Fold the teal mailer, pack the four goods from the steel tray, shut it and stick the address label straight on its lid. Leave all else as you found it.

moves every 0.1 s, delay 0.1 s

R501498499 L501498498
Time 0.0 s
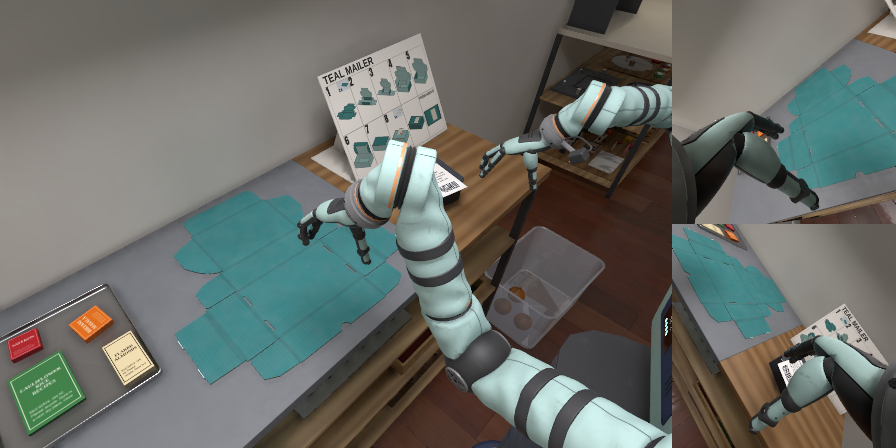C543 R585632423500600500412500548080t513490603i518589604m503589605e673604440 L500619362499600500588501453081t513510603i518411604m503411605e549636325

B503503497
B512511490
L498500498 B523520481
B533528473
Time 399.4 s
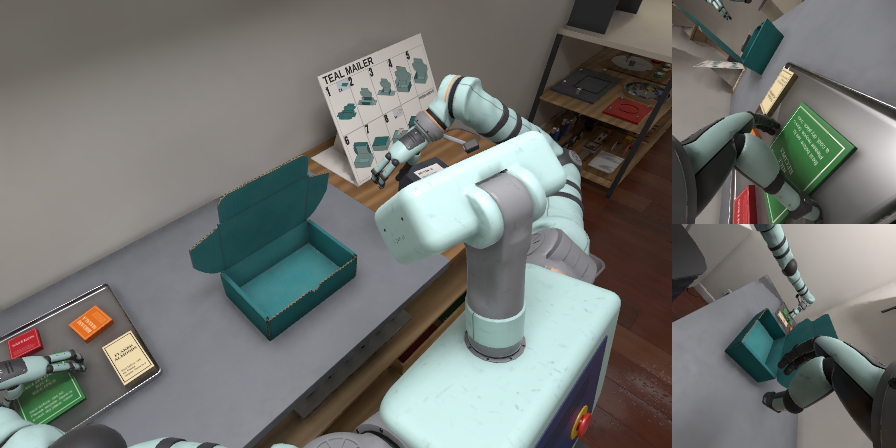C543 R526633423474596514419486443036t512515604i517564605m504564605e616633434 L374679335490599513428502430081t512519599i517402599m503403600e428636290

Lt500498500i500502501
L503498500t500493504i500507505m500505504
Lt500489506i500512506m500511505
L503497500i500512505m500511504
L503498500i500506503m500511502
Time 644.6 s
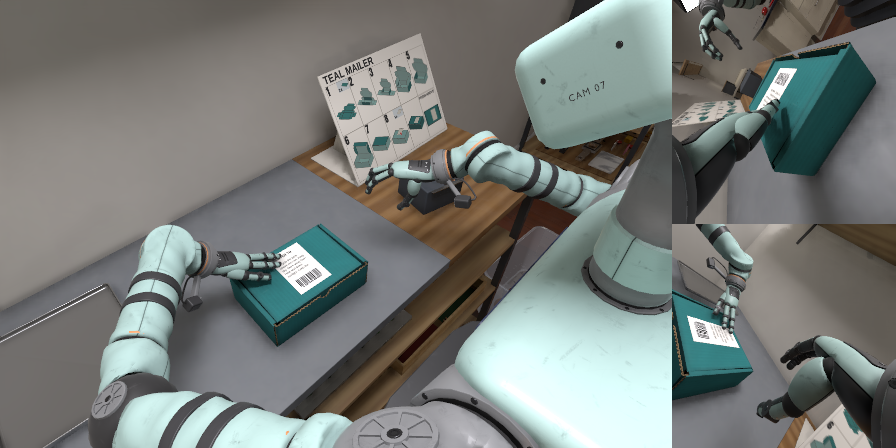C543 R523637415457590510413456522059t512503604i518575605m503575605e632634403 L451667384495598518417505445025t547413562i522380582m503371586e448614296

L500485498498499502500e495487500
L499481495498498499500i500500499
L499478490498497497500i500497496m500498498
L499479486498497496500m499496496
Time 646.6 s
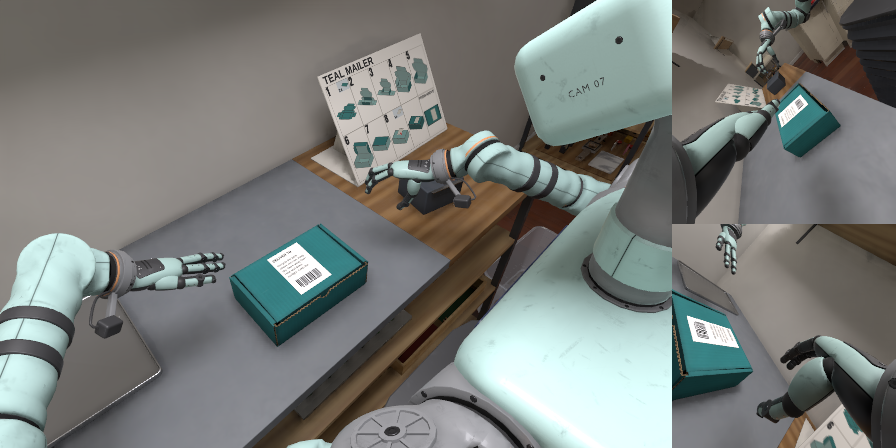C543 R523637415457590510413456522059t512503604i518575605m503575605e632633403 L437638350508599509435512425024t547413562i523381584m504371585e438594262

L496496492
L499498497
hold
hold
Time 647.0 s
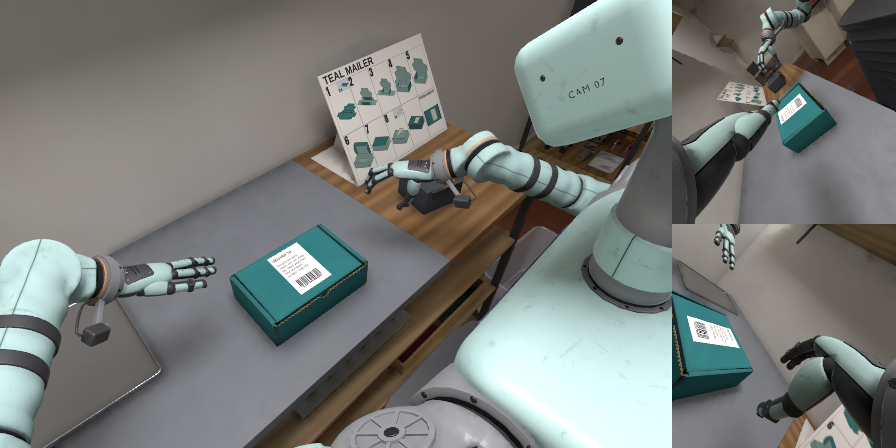C543 R523637415457590510413456522059t512503604i518575605m503575605e632633403 L435637348508599508436511424024t547413562i523381584m504371585e438594261

hold
hold
hold
hold
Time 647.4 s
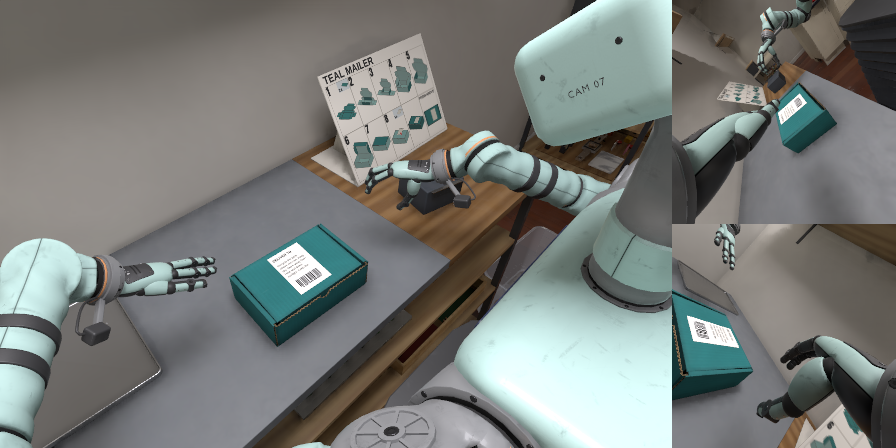C543 R523637415457590510413456522059t512503604i518575605m503575605e632633403 L435637348508599508436511424024t547413562i523381584m504371585e438594261

hold
hold
hold
hold
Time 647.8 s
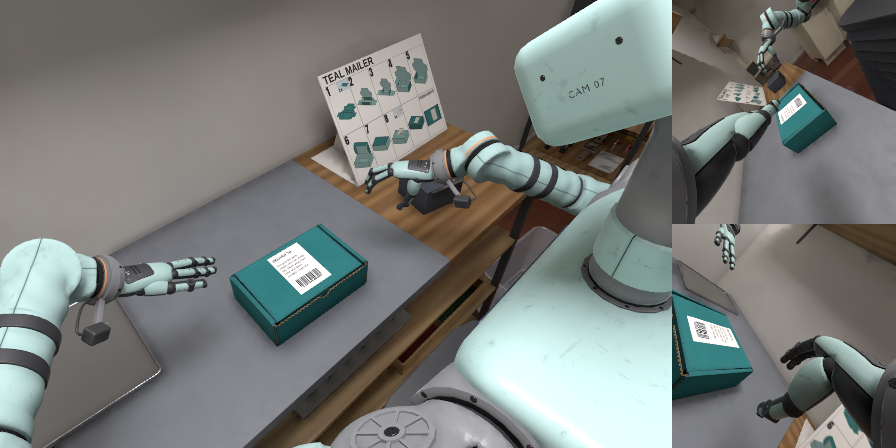C543 R523637415457590510413456522059t512503604i518575605m503575605e632633403 L435637348508599508436511424024t547413562i523381584m504371585e438594261

done
